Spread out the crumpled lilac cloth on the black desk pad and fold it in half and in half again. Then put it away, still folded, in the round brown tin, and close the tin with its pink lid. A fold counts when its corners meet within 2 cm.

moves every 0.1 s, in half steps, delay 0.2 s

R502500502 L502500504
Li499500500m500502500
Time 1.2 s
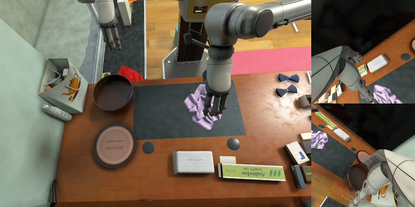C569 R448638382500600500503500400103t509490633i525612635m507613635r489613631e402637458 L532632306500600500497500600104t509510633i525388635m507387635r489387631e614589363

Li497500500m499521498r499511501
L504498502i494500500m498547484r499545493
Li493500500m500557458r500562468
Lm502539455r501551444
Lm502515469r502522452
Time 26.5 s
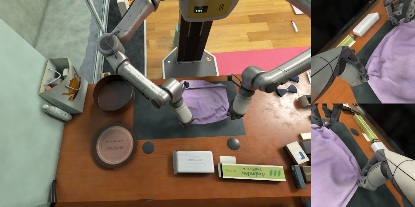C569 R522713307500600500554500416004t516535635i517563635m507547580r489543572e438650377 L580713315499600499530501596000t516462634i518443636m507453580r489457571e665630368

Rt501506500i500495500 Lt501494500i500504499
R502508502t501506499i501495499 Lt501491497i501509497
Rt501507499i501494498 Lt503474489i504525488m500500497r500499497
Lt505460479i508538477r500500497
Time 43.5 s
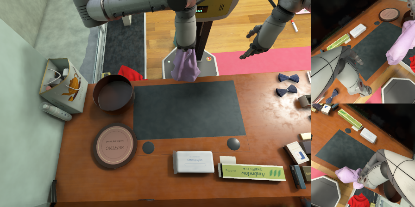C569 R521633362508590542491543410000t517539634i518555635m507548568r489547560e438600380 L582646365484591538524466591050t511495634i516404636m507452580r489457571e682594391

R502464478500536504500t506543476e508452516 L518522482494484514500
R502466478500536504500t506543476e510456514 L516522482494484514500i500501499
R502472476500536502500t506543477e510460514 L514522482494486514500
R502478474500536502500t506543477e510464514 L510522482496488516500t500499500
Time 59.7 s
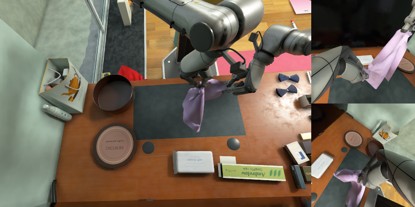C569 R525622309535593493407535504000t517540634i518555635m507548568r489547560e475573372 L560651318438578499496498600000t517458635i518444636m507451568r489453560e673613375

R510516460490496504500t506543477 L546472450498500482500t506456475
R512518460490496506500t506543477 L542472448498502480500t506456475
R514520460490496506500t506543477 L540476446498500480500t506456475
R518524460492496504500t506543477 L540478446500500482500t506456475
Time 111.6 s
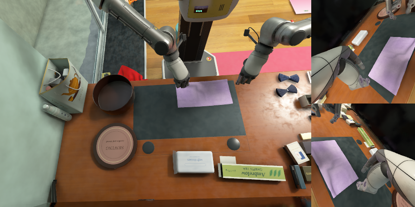C569 R516678344499600502553502415018t515527634i516575635m507547580r489543571e438579393 L585677346501600502548498588018t515473634i517425635m507453580r489456571e681607384

R502494496
hold
hold
hold
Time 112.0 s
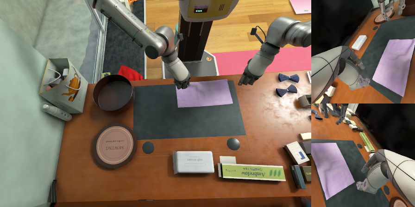C569 R515674341499600500560500420018t515527634i516575635m507547580r489543571e435580395 L586674343500600500555500584018t515473634i517425635m507453580r489456571e684606387

hold
hold
L502502502
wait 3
R506504502498496500500t500499500i500501500 L498504506498504500500t500502500i500499500
R512508500494492500500 L494508508496508500500
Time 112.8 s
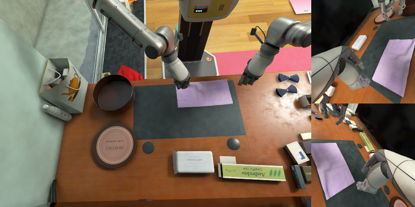C569 R515674341500600500560500420018t515527634i516575635m507547580r489543571e435580396 L586674343500600500555500584018t515473634i517425635m507453580r489456571e684606387

R518514498492484502500t500499500 L488514512494514498500t500501500
R522520496490478504500 L482520516490520496500
R526526494488474504500 L476524520488526496500
R530528494486470502500 L472528522486528498500
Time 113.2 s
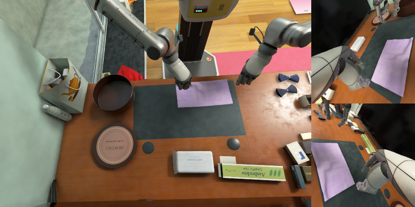C569 R518677340499600496567498425019t514526634i517576635m507547580r489543571e437581392 L584677345501600496561503579020t514475634i517424635m507453580r489456571e683608385

R532528494486468502500 L472530522486528498500
R532528494486470502500e520514472 L474528524486528496500e478512476
R532528494484470502500 L474528524486530496500
R530530494484468504500 L472528522486530498500
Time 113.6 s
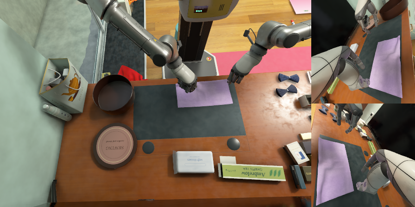C569 R523682338498599487580494440019t514526634i517576635m507547580r489543571e440584387 L578682348502599487575508566020t514475634i517424635m507453580r489456571e681611383

R530530494486468504500e536498470 L474530522486528496500
R532530494486470502500e548490468 L474530522486528496500
R536530494486470502500e552496466 L470530522488528496500
R540534496488470506500 L464532520488528496500
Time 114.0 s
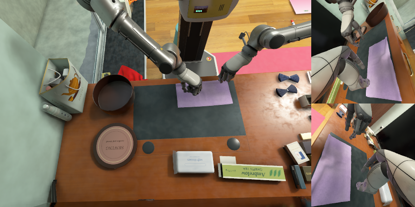C569 R529688336500597476592491462020t514526634i517576635m507547580r489543571e447585380 L572688353501597476588511547020t514475634i517424635m507453580r489456571e677614379

R546538496490472508500 L458538518490528494500
R552540496492474506500 L452540516492526494500
R556542496492476508500 L450542514492524492500
R556544498492478508500 L450544514494522492500
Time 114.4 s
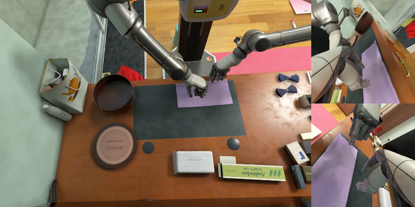C569 R538696334503595468598492485020t514526634i517576635m507547580r489543571e459586372 L564696356499594467596510526020t514475634i517424635m507453580r489456571e671619373

R548542500494482506500 L458542512496520494500
R536542500496486504500 L470542510496514496500
R522538500496490502500e522528482 L482538506498508498500
R510532502e506530488 L492532504
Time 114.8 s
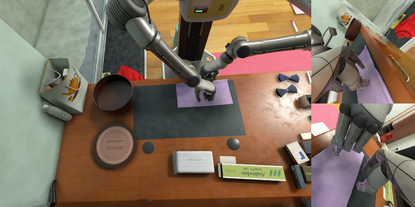C569 R550707332504593464600497503020t514526634i517576635m507547580r489543571e475593362 L552706359498593463600505507020t514475634i517424635m507453580r489456571e656626364

R506520502e494526492 L498522504498502500500
R502512502e490520496 L502514504
R500506502e492512498 L502506502
Re494506500
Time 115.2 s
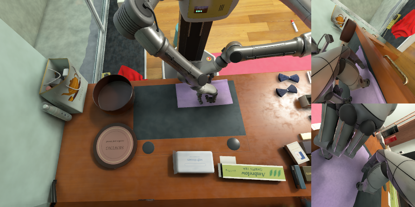C569 R552713332505593463600498507020t514526634i517576635m507547580r489543571e476597360 L550712359498593462600504505020t514475634i517424635m507453580r489456571e654630363

R502500502500500502500
Rt500499500
hold
hold
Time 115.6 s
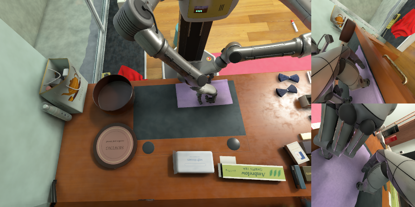C569 R552713332504593463600498507019t515526634i517576635m507547580r489543571e476598360 L550713359498592462600504504020t514475634i517424635m507453580r489456571e654631363

hold
R500500500
Rt500499501
R500500500
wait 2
L502502502
R502502502 L502504500t500501501
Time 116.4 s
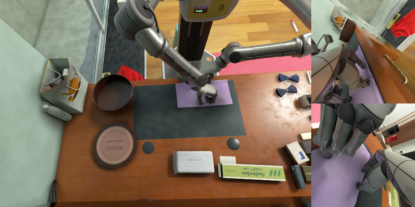C569 R552713332504593463600499507020t514525635i517576635m507547580r489543571e476597360 L550713359498592462600504504020t514475634i517424635m507453580r489456571e654631363

R502504500
Rt500499500 L502504500
Rt501503499i500499500 Lt500498500i499501500
R502506500t501506500i500496500 L502506500t501494500i500505500
Lt501494500
Ri500496500 Lt501493500i500505500
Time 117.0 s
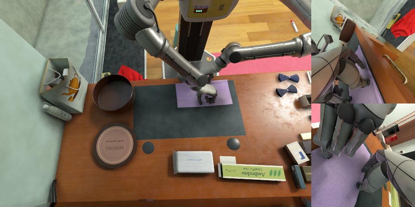C569 R552713332504593463600499507019t515526634i517576635m507547580r489543571e477597360 L550713359498592462600504504019t514474635i516424635m507453580r489456571e654631363

Rt501506499i500496500 Lt501493499i500505500
Rt501507499i500496500 Lt501492499i500505500
R502506500i500495500 Lt501492499i500506500
Rt501505500i500495500 Li500506500
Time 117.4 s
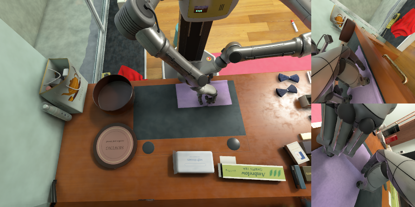C569 R552713331503593462600499507013t515529635i517571635m507547580r489543571e477597360 L550713359498592462600504504012t515470635i516431636m507453580r489456571e654631363

Rt501505500i501495500 Lt501494500i501506500
Rt501505500i501494500 Lt501494500i501506500
Rt501506500i500494500 Lt501493500i501507500
Rt501506500i500494500 L502506500t502492499i501507499
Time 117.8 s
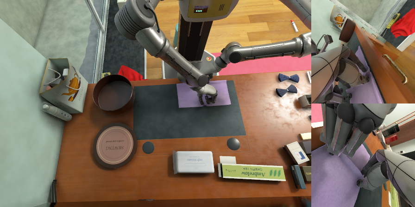C569 R552713331504593462600499507007t516533635i517566636m507547580r489543571e477597360 L550713359498592462600504504005t516466635i517437636m507453580r489456571e654631363

Rt501507500i501494500 Lt501491499i501508498
Rt501508499i501493499 Lt502491499i501507498
R502506502t502509499i501493499 Lt501497499i501505499
Rt501504499i501493499 Lt501488496i501508497
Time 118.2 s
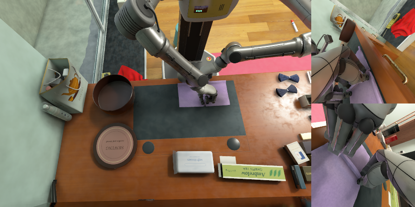C569 R552713331503593462600499507000t516538636i518559636m507547580r489543571e477597360 L550713359498592462600504504000t516462636i518444636m507453580r489456571e654631363

L500506502t503472489i504524489m500500498r500500498
Rt502513496i502489496 Lt506456479i508537478m500500496r500500497
Rt504530488i505474488m500500497r500501497 Lt507451474i509541473r500500497
Rt506545478i508461477r501500497 L502506500t507452474m500500497r500500497
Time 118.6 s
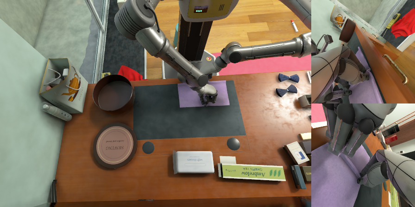C569 R552713331504593462600499507000t516538635i518556636m507547580r489543571e477597360 L550713359498592462600504504000t516462635i518446635m507453578r489456570e654631363

Rt507549474i509458473m500500496r501500497 Lt507453474m500500497r500500497
Rt507548474m500500497r500500497 Lt507453474m500500497r500500497
Rt507547474m500500497r500500497 Lt507453474m500500497r500499497
Rt507547474i509457472m500500497r500500497 Lt507453474m500500497r500499497
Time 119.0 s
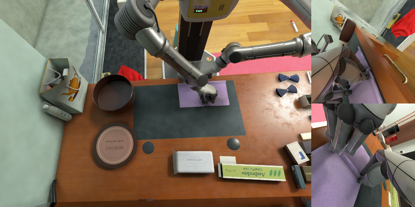C569 R552713331504593462600499507000t517540635i518556636m507547575r490543567e477597360 L550713359498592462600504504000t517460635i518445636m507453573r489456565e654631363

Rt507547474m500500497r500501497 Lt507453474m500500497r500499497
Rt506546474m500500497r500501497 Lt507453474m500500497r500499497
Rt506546474m500500497r500501497 Lt507453474m500499498
Rt506546474m500500497r500501498 Lt507453474m500499498r500499499
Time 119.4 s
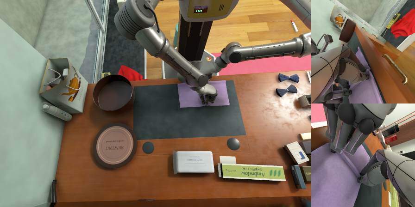C569 R552713331504593462600499507000t517541635i518556636m507547572r489544564e477597360 L550713359498592462600504504000t517460635i518445636m507453570r489455562e654631363

Rt506546474m500501498 Lt507453474m500499499
Rt506546474m500501498r500502499 Lt507453474
Rt506546474m500501499 Lt507453474
Rt506546474 Lt507453474
Rt506546474 Lt507453474
Rt506546474 Lt507453474
Rt506546474 Lt507453474
Rt506546474 Lt507453474
Rt506546474 Lt507453474
Rt506546474 Lt507453474
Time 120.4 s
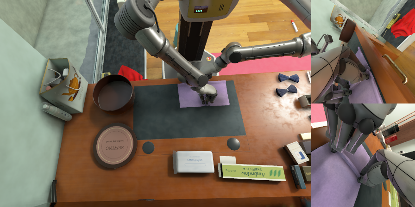C569 R552713331504593462600499507000t517541635i518556636m507548568r489547560e477597360 L550713359498592462600504504000t517460635i518445636m507452568r489454560e654631363

Rt506546474 Lt507453474
Rt506546474 Lt507453474
Rt506546474 Lt507453474
Rt506546474 Lt507453474
Rt506546474 Lt507453474
Rt506546474 Lt507453474
Rt506546474 Lt507454474
Rt506546474 Lt507454474
Rt506546474 Lt507453474
R502504502t506546474 L500504500t507454474
R502498502500502498500t506546474 L500498500t507454474
R502484502t506546474e484508502 L500484500500502500500t507454474e488472494
R502468500500502498500t506546474e496472510 L500468500500504500500t507454474e480440492
R504448496t506546474 L500452498t505460480i507537478m500499499r500499499e482426496
R506436500500502500500t506546474 L502438498500502500500t504467486i505530485m500499498r500499498e482414500
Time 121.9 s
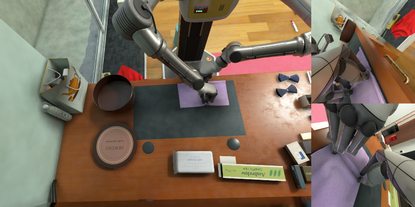C569 R551710331504593463600498505000t517541635i518557636m507548568r489547560e475595361 L550710358498592462600504503000t517460635i518445636m507452568r489454560e653624363

R504430496t506546474 L502432496t503475491i504522490e474398506
R502428494500502500500t506546474 L500430492t503472490i504524489m499500500r501500500e470392512
R500428492t506546474 L498428490t503474490i504523490m500500501r500500501e466386520
R502426490t506546474 L498426488t504470488i505527487e464384526
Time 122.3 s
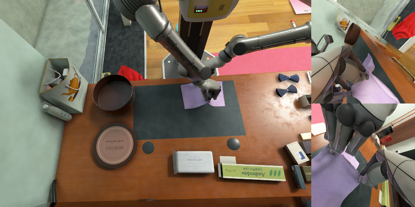C569 R552697330504593462600497504000t517541635i518557636m507548568r489547560e479583365 L550697357497592462600504502000t517460636i518444636m507451566r489453559e651609364

R502430492t506546474 L500432490t503475490i504523490e458388534
R502438492t506546474 L500438492t503475490e452392538
R500452492t506546474 L500452494t503475490e452410536
R500468494t506546474 L500468494t503475490
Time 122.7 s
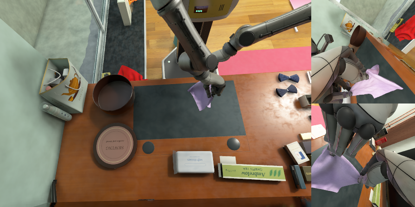C569 R552680328504593462600497504000t517541635i518557636m507548568r489547560e489563376 L549680354497592462600504502000t517460636i518444636m507451567r489453560e643579373

R500482496t506546474 L502482498t503474490
Rt506546474 Lt503474490
Rt506546474 Lt503474490
Rt506546474 Lt503475490
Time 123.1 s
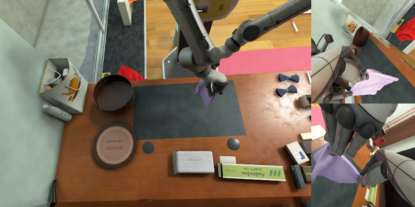C569 R551675327504593462600497504000t517541635i518557636m507548568r489547560e492559380 L549675353497592462600504502000t517460636i518444636m507451567r489453560e640571377

Rt506546474 Lt503475490
Rt506546474 L502500502t503474490
Rt506546474 Lt503474490
Rt506546474 Lt503474490
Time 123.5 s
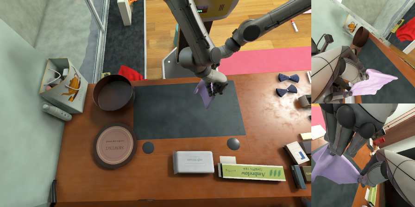C569 R551675327504593462600497504000t517541635i518557636m507548568r489547560e492559380 L549675353497593462600504502000t517460636i518444636m507451567r489453560e640571377

Rt506546474 Lt503474490
Rt506546474 Lt503474490
Rt506546474 Lt503474490
Rt506546474 Lt503474490
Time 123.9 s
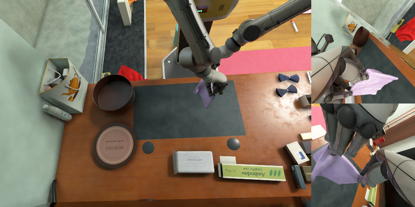C569 R551675327504593462600497504000t517541635i518557636m507548568r489547560e492559380 L549675353497593462600504502000t517460636i518444636m507451567r489453560e640571377

Rt506546474 Lt503474490
Rt506546474 Lt503474490
Rt506546474 Lt503474490
Rt506546474 Lt503474490
Rt506546475 Lt503474490
Rt506546475 Lt503474490
Rt506546474 Lt503474490
Rt506546475 Lt503474490
Rt506546475 Lt503474490
Rt506546475 Lt503474490
Rt506546475 Lt503474490
Rt506546475 Lt503474490
Rt506545475 Lt503474490
Rt506545475 Lt503474490
Rt506545475 Lt503474490
Rt506545475 Lt503474490
Rt506545475 Lt503474490
Rt506545475 Lt503474490
Rt506545475 Lt503474490
Rt506545475 Lt503474490
Rt506545475 Lt503474490
Rt506545475 Lt503474490
Rt506545475 Lt503474490
Rt506545475 Lt503474490
Rt506545475 Lt503474490
Rt506545475 Lt503474490
Rt506545475 Lt503474490
Rt506545475 Lt503474490
Rt506545475 Lt503474490
Rt506545475 Lt503474490
Rt506545475 Lt503474490
Rt506545475 Lt503474490
Rt506545475 Lt503474490
Rt506545475 Lt503474490
Rt506545475 Lt503474490
Rt506545475 Lt503474490
Rt506545475 Lt503474490
Rt506545475 Lt503474490
Rt506545475 Lt503474490
Rt506545475 Lt503474490
Rt506545475 Lt503474490
Rt506545475 Lt503474490
Rt506545475 Lt503474490
Rt506545475 Lt503474490
Rt506545475 Lt503474490
R504500504t506545475 L502502504t503474490
R504502506t506545475 L502506506t503474490
R504506508t506545475 L504512510t503474490
R506512510500498500500t506545475 L506520512500500498500t503474490
R504516510t506545475 L504528510t503474490
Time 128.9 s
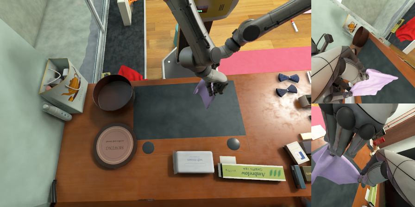C569 R552675327504593462600497504000t517542635i518557636m507548568r489547560e492559380 L549676354497593462600504502000t517460636i518444636m507451567r489453560e640572376

R500520502t506545475 L500532502t503474490
R496518492500500498500t506545475 L496530492t503474490
R492516480t506545475 L492524480t503474490
R486512470t506545475 L488518472500500500500t503474490
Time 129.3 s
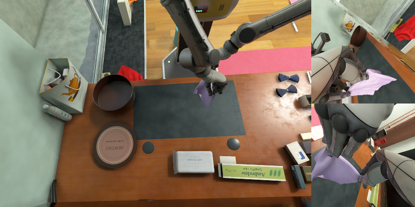C569 R552679328504593463600497504000t517542635i518557636m507548568r489547560e489563376 L549682355498593462600503502000t517460636i518444636m507451567r489453560e641580372

R484508464t506545475 L484510466t503474490
R484504462t506545475 L482504464t503474490e436474500
R482504464t506545475 L480502464t503474490e426466504
R476504470t506545475 L478502468t503474490
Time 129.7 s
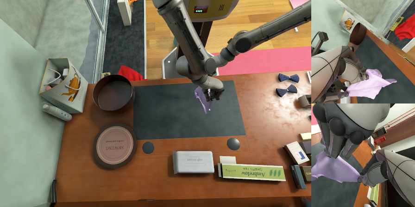C569 R549682322505593463600496505000t517542635i518557636m507548568r489547560e490565374 L546685349498593463600502502000t517460636i518444636m507451567r489453560e637580370

R470506476t506545475 L472502476t503474490
R466506482t506545475 L466500484t503474490
R466506488t506545475 L466498490t503474490
R468506494t506545475 L470498494t503474490
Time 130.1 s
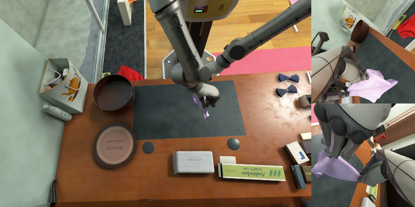C569 R542683314505593463600496505000t517542635i518557636m507548568r489547560e488568373 L540686341498593463600502502000t517460636i518444636m507451567r489453560e621575371

R478504498t506545475 L478498498t503474490
R488502500t506545475 L486498500t503474490
Rt506545475 Lt503474490
Rt506545475 Lt503474490
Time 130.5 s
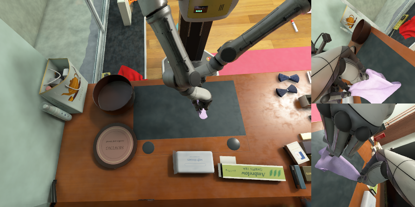C569 R536684312505593463600496505000t517542635i518557636m507548568r489547560e485569372 L534685339499593463600502502000t517460636i518444636m507451567r489453560e614573371

Rt506545475 Lt503474490
Rt506545475 Lt503474490
Rt506545475 Lt503474490
Rt506545475 Lt503474490
